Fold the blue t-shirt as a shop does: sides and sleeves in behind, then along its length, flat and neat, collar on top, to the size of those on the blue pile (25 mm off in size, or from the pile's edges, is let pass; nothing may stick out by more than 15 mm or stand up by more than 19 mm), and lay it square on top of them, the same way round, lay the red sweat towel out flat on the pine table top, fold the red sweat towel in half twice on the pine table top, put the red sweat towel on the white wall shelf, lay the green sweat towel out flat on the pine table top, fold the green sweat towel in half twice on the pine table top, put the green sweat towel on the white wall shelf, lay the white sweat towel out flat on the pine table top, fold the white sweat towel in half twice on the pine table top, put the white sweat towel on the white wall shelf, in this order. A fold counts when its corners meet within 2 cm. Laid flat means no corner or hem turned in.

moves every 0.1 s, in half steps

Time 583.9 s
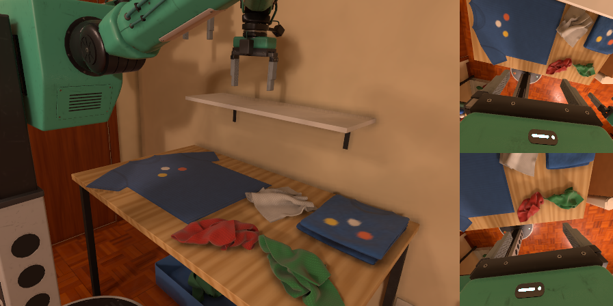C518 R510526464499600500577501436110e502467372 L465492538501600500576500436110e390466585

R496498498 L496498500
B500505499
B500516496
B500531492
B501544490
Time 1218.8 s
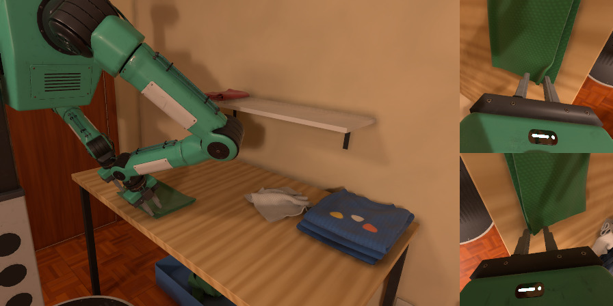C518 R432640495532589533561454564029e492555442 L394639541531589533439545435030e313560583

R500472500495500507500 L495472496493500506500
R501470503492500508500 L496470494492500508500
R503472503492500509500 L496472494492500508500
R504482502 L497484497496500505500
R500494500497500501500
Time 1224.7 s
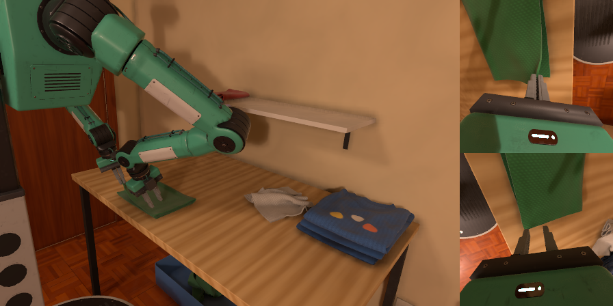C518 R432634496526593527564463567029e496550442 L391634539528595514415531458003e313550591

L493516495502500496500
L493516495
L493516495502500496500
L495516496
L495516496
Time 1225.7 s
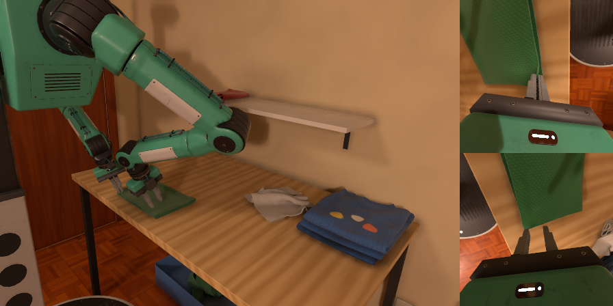C518 R432634496526593527564463567029e496550442 L389643538530594515416534458003e311554588

hold
hold
L498496499500500500521
L498494499
L497490497
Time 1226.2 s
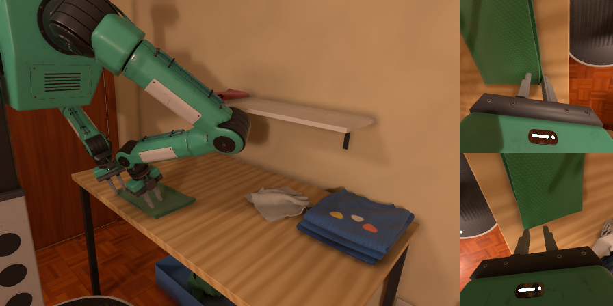C518 R432634496526593527564463567029e496550442 L389643538530594515416534458024e311554588

L497486497
L497480497497498503500
L500476500495492507500
L505468504494488508500
L509466504493486510500e520488513
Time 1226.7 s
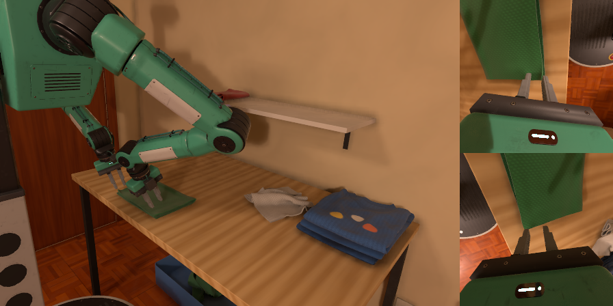C518 R432634496526593527564463567029e496550442 L389636538525596513417528451024e311552590

L507478505497490507500
L504492502499496502500
hold
hold
R502500505497500503540 L507498503499498502540
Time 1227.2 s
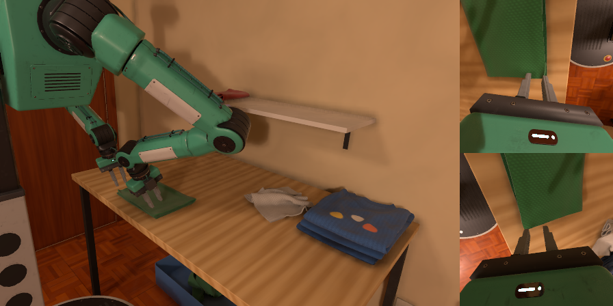C518 R432634496526593526564463567032e496550442 L390634539522597513418526448024e313551591

R507500514495500507540 L516498507498494505540
R514500523492500509540 L525498513494490508540
R513502530488500512525 L530498515493490510539
R512502532485500513500 L532498516493488510500
R513502530485500513500e510476528 L530500515493488512500
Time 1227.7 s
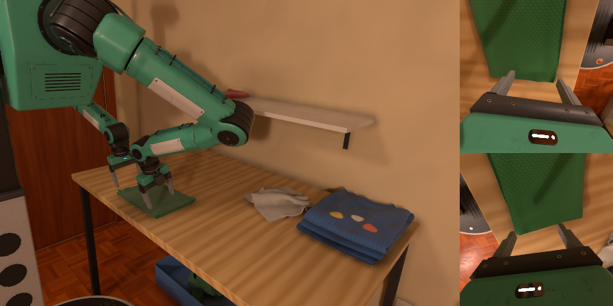C518 R436635504516597516567477571090e498546445 L398634543513599509422516439090e320551592

R511502529485500513500 L529498515493488512500
R511502529488502512500 L529500515493488510500
R511504529488502512500 L529500513494490508500
R511508529489500510500 L527504512494490508500
R511512529492500509500 L527512512495490507500
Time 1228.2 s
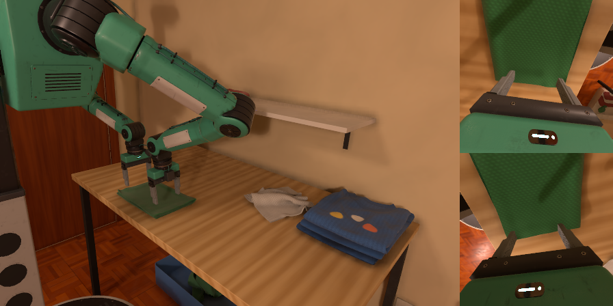C518 R439637512505600505569493572090e499542452 L406635547503600503428504431090e328552592

R510516526492500509500 L525518513495492507500
R509516519492500508500 L520518509496494505500
R504512515496500505500 L515514506497496503500
R501506507
hold
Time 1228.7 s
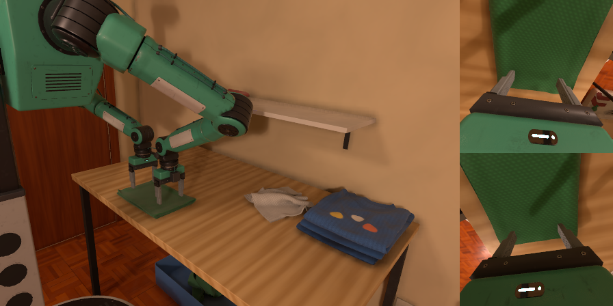C518 R441640516501600500569500572090e498542456 L410639549499600500431500428090e333553590

R499498497500500500500 L499498497
hold
R498500499
R498510499 L498510499
R499520497 L498520499
R501524498 L498524499
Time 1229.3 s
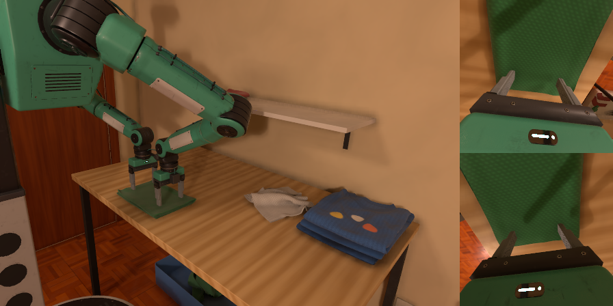C518 R441643516500600500569500572090e497543456 L410642549499600500431500428090e333554590

R501522498 L499522497
R499512497 L499512497
hold
L498500499
hold
hold
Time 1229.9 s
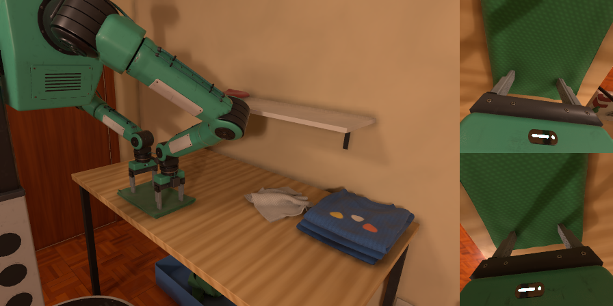C518 R441645516500600500569500572090e496545456 L410644549500600500431500428090e334555589

R494500493500502500500e500498504 L497500497
R490500489500504500500 L495500496500504500500e505494504
R483502484500508500500 L492500492500508500500
R477502477500510500500 L490500489500510500500
R476500474500510500500 L488502488500510500500
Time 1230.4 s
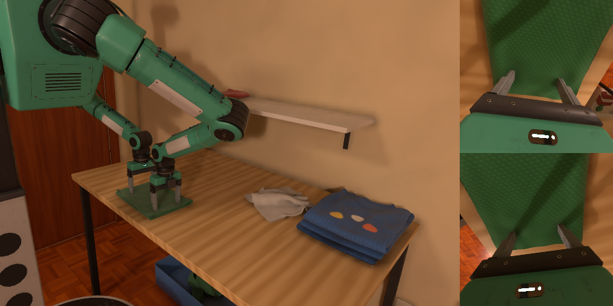C518 R437645513500600500573500568090e495546455 L409644547500600501427500432090e334554589

R476500474500510500500 L488500488500510500500
R476502474500510500500 L488500488497510501500
R478502475500510500500 L489500486497512501500
R478502475500510500500 L489500486500512500500
R476500474500510500500 L489502486500510500500
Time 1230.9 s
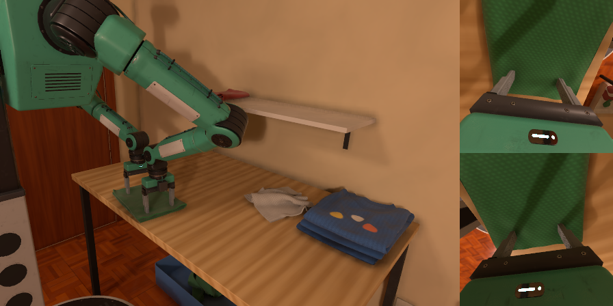C518 R432645507500600500580500561090e494549451 L406644545500600500420500440090e333554590

R474500474500510500500 L490502487500510500500
R477502477500510500500 L491500485500510500500
R480502480500510500500 L490500487500508500500
R487502485 L493500491499506502500
R493502491500502500500 L496500494
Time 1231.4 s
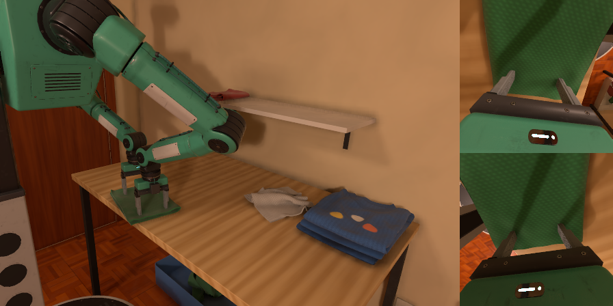C518 R427645503500600500584500555090e493552448 L405644542500600500416500446090e333554589

R496502494
hold
hold
R499488497500502500500e504492506 L497488497501502498500
R499474497 L495474498
R503460499500504500500 L495460498503502497500
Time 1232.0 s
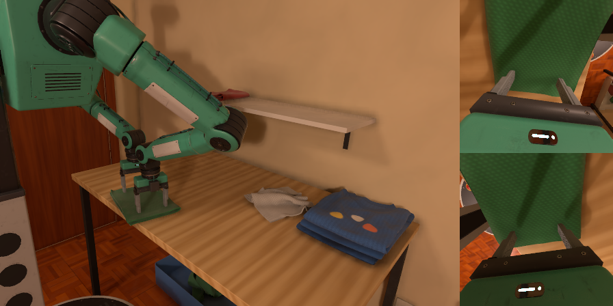C518 R427642502500600500585500553090e494551448 L404641542501600501416501446090e332553590

R504454500500506500500 L495454496503502497500
R502468501 L497466497503502497500
hold
R498498499
hold
hold
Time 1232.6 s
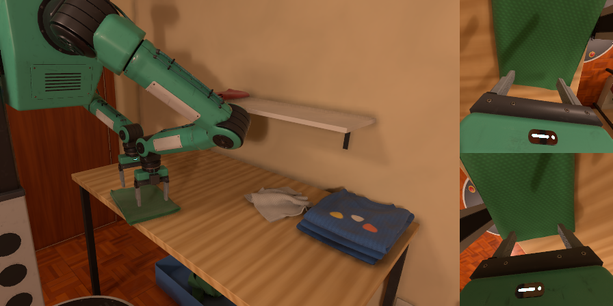C518 R428637502500600500586500552090e496549447 L404635542502600503415504447090e331551592

hold
R503490499500504500492 L495486496503504497492
R504482500500508500500 L492472492509508495500
R506484501500512500500 L491472490515516491492
R509490500500516500492 L490478487520524489500
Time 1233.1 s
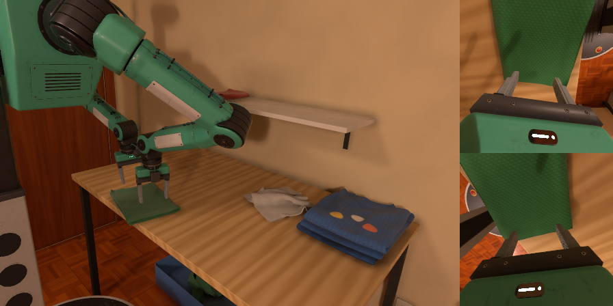C518 R429634503500600500589500545074e496548446 L402631540508599510411512456074e331550593

R512492498502518501500 L489478484523528488492
R512494498502518501492 L489478480523528486500
R512496498502518501500 L486480477523528486492
R514496497502520501492 L483482473523528488500e513506495
R514494497502520501500 L482484470523526488492e516508494
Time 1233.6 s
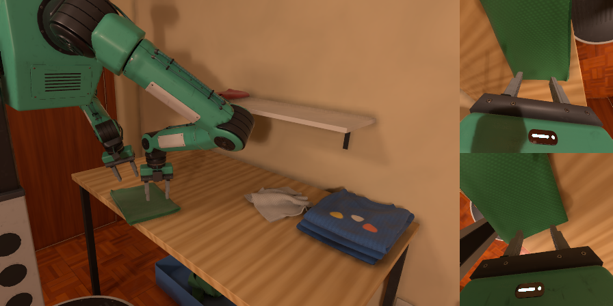C518 R433633503499600501596501529058e497548441 L399626534525593527406529485050e332551592

R514494497500518500492 L483484469523528486500
R514496497500518500500 L484486467523528486492
R513498499502518501492e505494489 L486488468523528488500
R513498499502518501500 L488488468523526488496
R513498499502518501496 L488490468524528489500
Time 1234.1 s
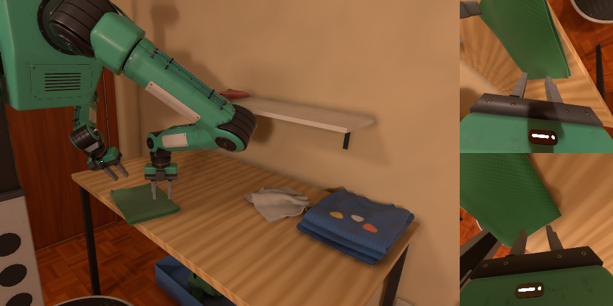C518 R437632503498600502599501512038e499547438 L395622526544582537410540517038e336555588

R509498500502518501500 L489492471524528489500
R507498499502518501500 L493494475524526491500e492526479
R506498501500516500500 L493496477527522499500e473540466
R506498501499514502500 L491498476531518505500e473544458
R506498501501514503500 L493498477532518507500e476542455
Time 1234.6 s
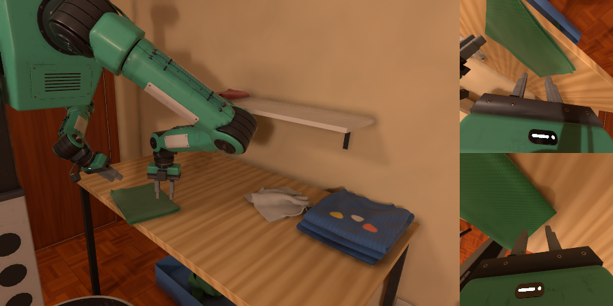C518 R439632503497600503600503496038e499548435 L393621519554570546418534546038e334564581

R507500499502514501500 L495500476534518508500e476540455
R506500501500514500500 L496502474534518508500e477540453
R504500500500514500500 L496504474534520508500e476536455
R504500500501514503500 L496504474532520507500e474534454
R504500500501514503500 L497504472532518507500e474530454
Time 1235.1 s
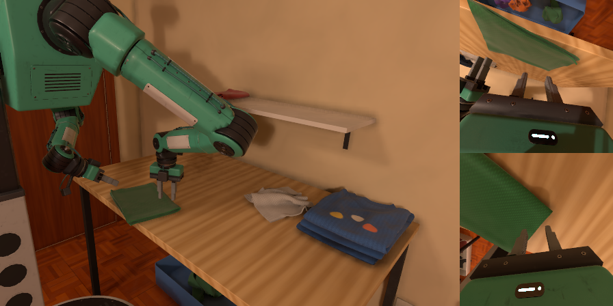C518 R441632503496600504598504483038e498549432 L392622513558559556426510567038e327574568

R504500500502514501500 L499506473532518507500e473528451
R504500500500512500500 L500508474532518507500e473524456
R504502502500512500500 L501508472532518507500e472524455
R504502502502514501500 L501508472532518507500e472520455
R504500500501514503500 L503508473532518507500e472518455
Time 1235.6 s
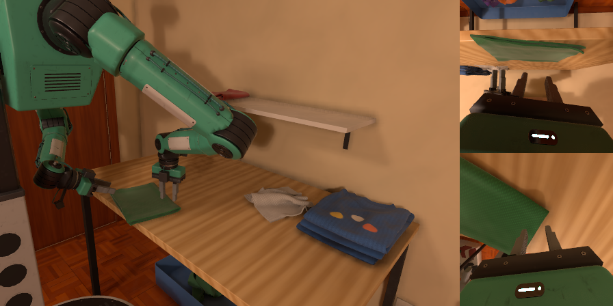C518 R442633504496600505595505470038e498549430 L393625506564545562439482577038e319581555

R504500500499514502500 L504510471532520507500e471516457
R503502499500514500500 L506510472532520507500e471514457
R502502501502512501500 L505510474532518507500e475512458
R504500502502512501500 L507512475531518509500e493510471
R504500502500514500500 L509512475531518509500e514508482
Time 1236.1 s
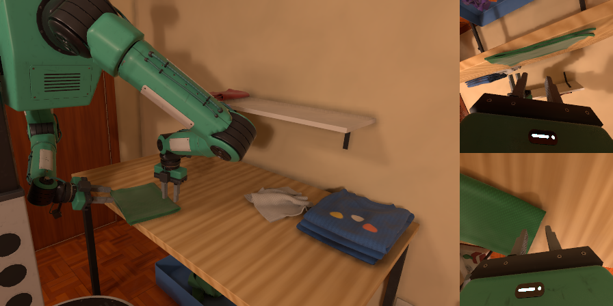C518 R444633504496600505591506458038e497550428 L395628498572532562455454576038e313585544

R504502502499514502500 L509512475532518507500
R502502501501514503500 L510512476532518507500
R503502499502514501500 L510514476531518509500
R504502502502514501500 L511514479531518509500
R504502502500514500500 L512512481533518510500
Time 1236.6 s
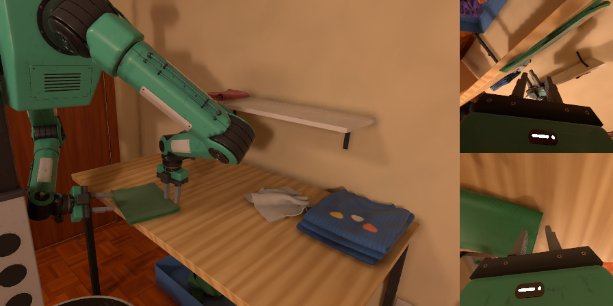C518 R445634504495600507584508447038e496552426 L398632492580520557472429564038e320586540

R504502502499516502500 L512514481533514510500e502506479
R502502501501518503500 L512516481534510513500e498508471
R502504501502520501500 L511518481533506514500
R502504501500520500500 L514518482533504514500
R504506502499520502500 L514520482534504517500
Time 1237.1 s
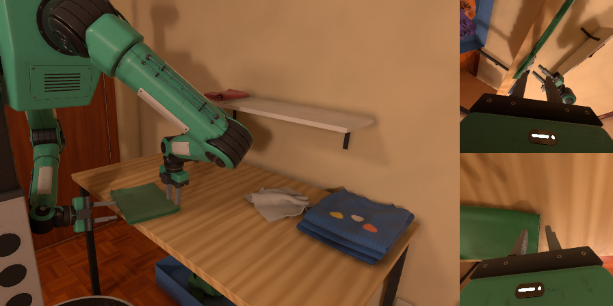C518 R446636505495600507573509432038e495553424 L402637488582512556486409539038e323588533

R504506502499520502500 L513520484532504516500
R502508501499520502500 L513522484533504514500
R501508503501520503500 L514524482535504515500
R501508503501520503500 L514524482532504516500
R502506501500518500500 L513518486525504513500
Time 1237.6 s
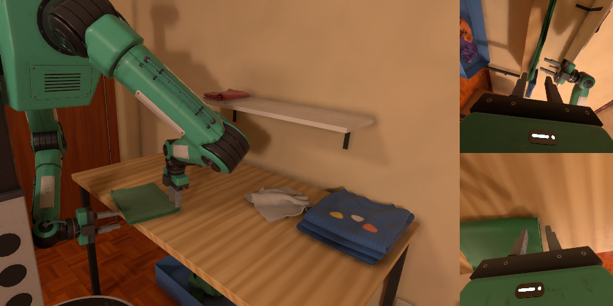C518 R447638505494599508559510420038e493556422 L407643483583506556501400509038e328590524

R502504501500512500500 L509512489518504508500
R499500502500506500500 L502506495511502505500
hold
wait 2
R498500499
hold
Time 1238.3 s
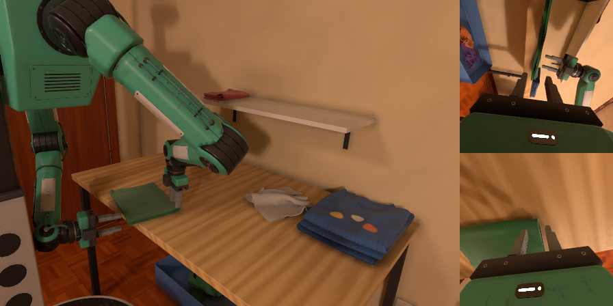C518 R448639506494599508555510417038e492557422 L407644482583505556504400503038e330590522

R496500498 L497500501
Re503496503
hold
R499498502
hold
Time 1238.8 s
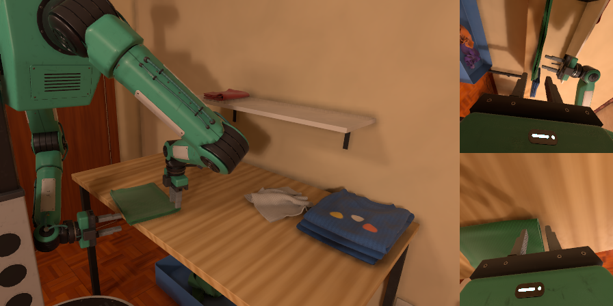C518 R448639505494599508555510417038e493556422 L407645482583505555504400503038e330590522

hold
R499502502 L501498503
R501504503 L505500504
R501508503 L509500508
R501512503 L512500512
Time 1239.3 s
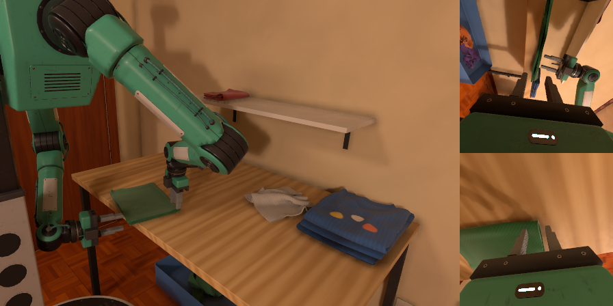C518 R448641506494599508555510417038e492556423 L409645483583505555504400503038e331590522

R501514503 L513500515e514498513
R502514501 L514500513
R500512500 L513500510
R498512499 L513500510
R498512499 L514498513
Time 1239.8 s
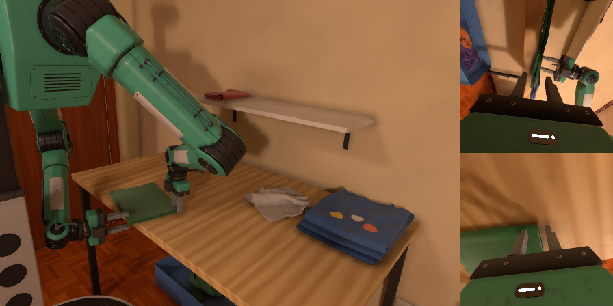C518 R449645506494599508555510417038e491558423 L413645487583505556504400503038e333590524

R498512499 L515498511
R497508501 L509500508
R497506501 L507500505
L503500503
hold
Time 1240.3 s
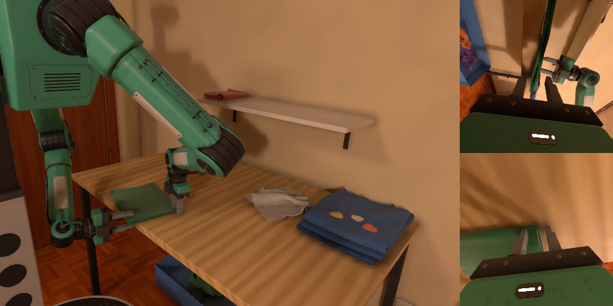C518 R449646506494599508555510417038e490559423 L416645489583505555504400503038e335589525

hold
hold
L498498499500500500492
hold
R498502499 L497500501500500500492
hold
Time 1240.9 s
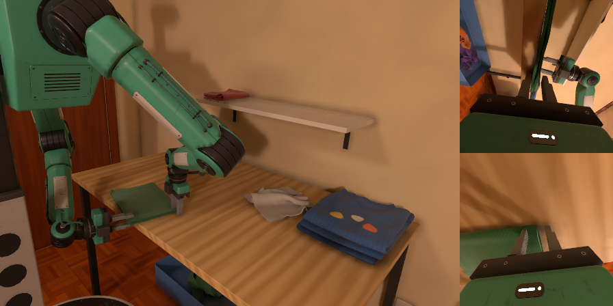C518 R449646506494599508555510417038e490559423 L416645489583505555504400503022e335589525

L497498501500500500492
L498498499
L498498499500500500494
hold
L497500501500500500497
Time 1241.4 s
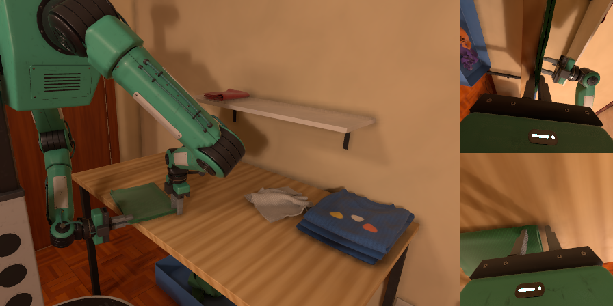C518 R449646506494599508555511417038e490559423 L416645488583505555505400503005e335589525

hold
hold
L498498499
L498498499500500500497
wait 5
R497502503500500500492
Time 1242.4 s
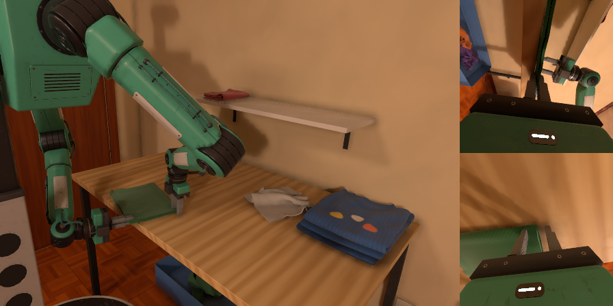C518 R449646506494599508555511417038e490559423 L416645488583506555505400503005e335589525

R494502504
R493502506498500499492
R493500506498500499492
R495500507500500500492
R497502503501500498492
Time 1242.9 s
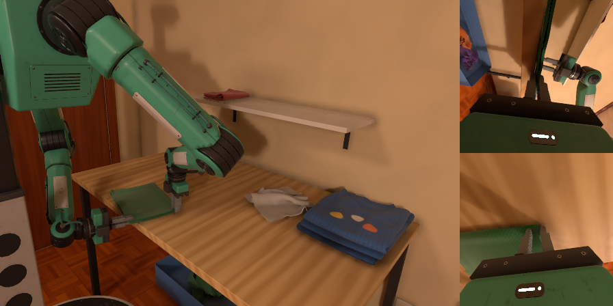C518 R447646508493599508556511418019e490559425 L416645489583506555505400503005e335589525

R497502501501500498492
R497502501500500500493
hold
R498504499498500499496
hold
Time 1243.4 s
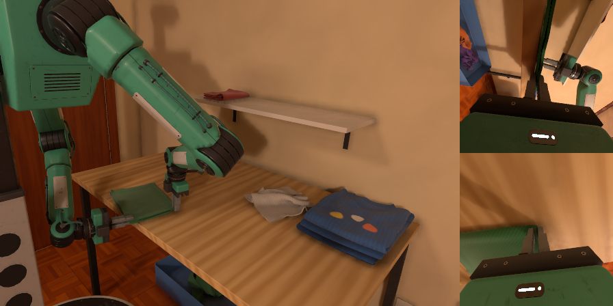C518 R448645508494599509556511418009e490559425 L416645488583506555505400503005e335589525

hold
R496502498 L497494501497500497500
R496496500500502500497 L497490501495500496500
R496488500500502500497 L497486503493500495500
R496484498 L496482505490498493500
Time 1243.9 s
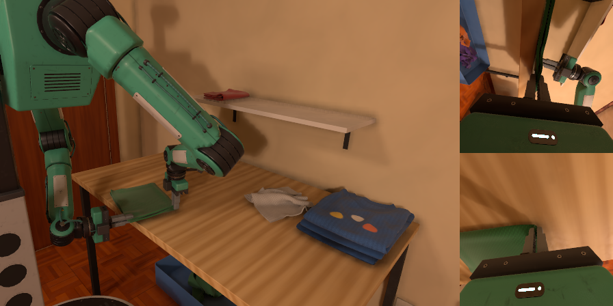C518 R447644509494599509555511417005e490559425 L416644489583505555503400506005e334589527

R497478503e509490508 L496478505487498490500
R496474505498500499497 L494478504484500487500
R496474505 L493478506483500488500
R493476506498500499500 L493478506485498489500
R494480504 L494482504487498490500
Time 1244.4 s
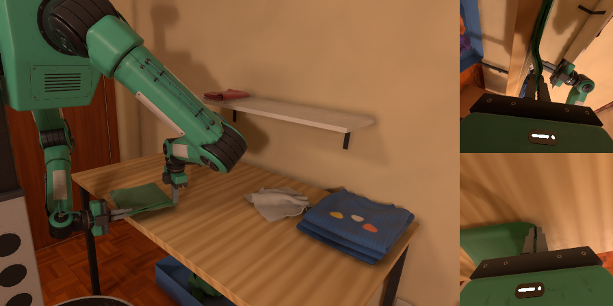C518 R446638510494600507555509417004e492557427 L415638490583505556493402520005e332589531

R495486502 L494488504491500492500
R497492501 L497494503495500496500
hold
hold
hold
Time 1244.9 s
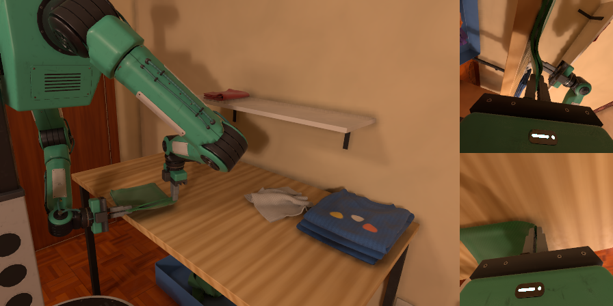C518 R446636510494600507555509417004e492557427 L414636491583505556490403524005e331589532

R494490504498500499500 L496492505492500494500
R491482511 L492484509485498489500
R488472519496500500500 L487476516479498484500
R484466521495500502500 L483470519473498482500e486492533
R481464522495498502500 L483468523470498478500e485490535
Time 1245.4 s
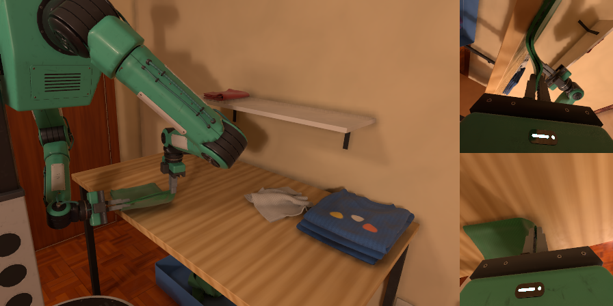C518 R443630514494600504556506417004e492557432 L412631495583505556478411541005e328588537

R482468521495498502500 L483470523468498477500e483492530
R481470522495500502500 L484474521468498477500
R481472522493500501500 L485476520470498478500
R481476522 L483478519470496478500
R483478523497500501500 L482482521470496478500
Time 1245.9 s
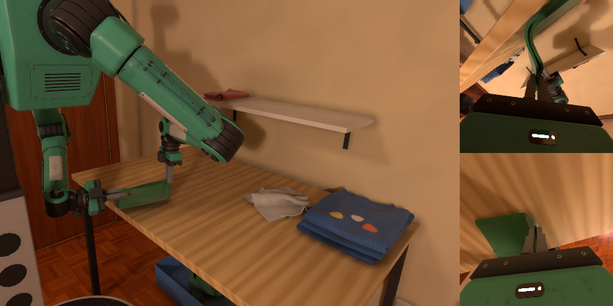C518 R439623521492600499556503417004e491556441 L408624501583505556461433563005e322585544

R481478522498500499500 L485484520470498478500
R481480522498500499500 L485482520468498477500
R481482522498500499500 L483482519469498480500e485490524
R481480522 L483484519469498480500e488490523
R481482524 L485486520470496478500
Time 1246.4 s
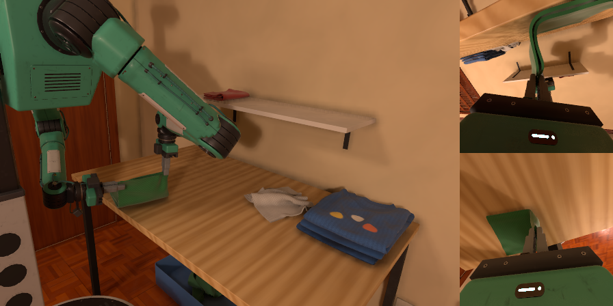C518 R434618527493600497556502417004e489557449 L404620507583505556450463578005e317583550

R483484525498500499500 L485486520470496478500
R483488523e491494535 L485490520470498478500
R481490522499500497500 L485492520470498478500
R481492522 L485494520470498478500
R481494522 L486496518469498480500
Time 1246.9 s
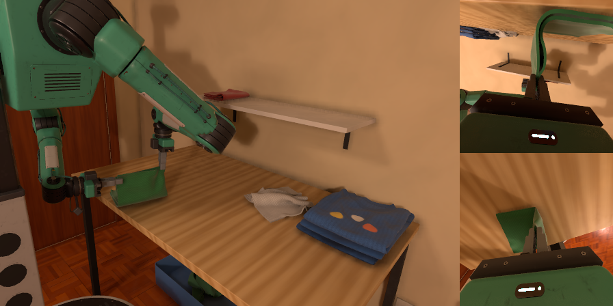C518 R430615534494600496556500417004e486556458 L400618512583505556444497583005e312580555

R481498522498500499500 L486498518469496480500
R481502522 L485502520470496478500e489490515
R481506522498498499500 L485506520468498477500e491490516
R483508523 L485508520470498478500e487490514
R483510523 L485508520470496478500e486492511
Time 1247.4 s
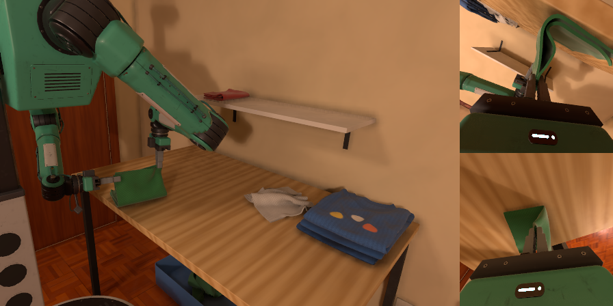C518 R425617541494600494557498418004e481557466 L396619518582505557445531577005e308577558

R481512522499500497500 L485510520469496480500
R481514522 L485512520469498480500
R484514521 L486512518470498478500
R484514521 L487512516470498478500
R484514521498500499500 L486514518469496480500
